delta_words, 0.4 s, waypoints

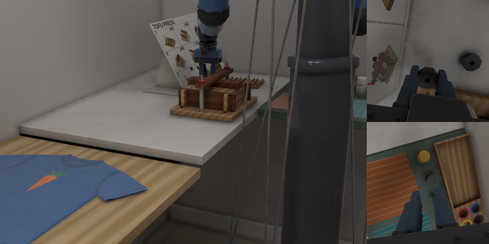R 477 268 1817, -3 96 29, 53 -23 82, 22. L 87 456 1857, 0 100 0, 92 0 -38, 31. Base. Camera 506, 0 32 95, 100 1 0

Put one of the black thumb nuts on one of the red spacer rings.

R near 1 tipaway 0 L left 13 up 82 near 112 cw 1 close 30 B500500500
